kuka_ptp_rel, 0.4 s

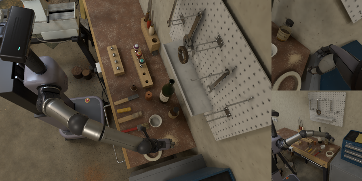R joints 133 35 -4 59 10 -32 -40, 633 -421 190, 12 5 -99, 99 -4 11, 45, tips 13 11 105, 17 68 106, 3 69 105, -11 70 103. Torso joints 787. Camera 472 -510 1255, 4 35 -94, 99 -13 0

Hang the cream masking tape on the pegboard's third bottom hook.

PTP_REL {A1 -13.48, A2 1.23, A3 4.09, A4 -9.36, A5 0.54, A6 -1.35, A7 -2.56}
GRIP(45.7)
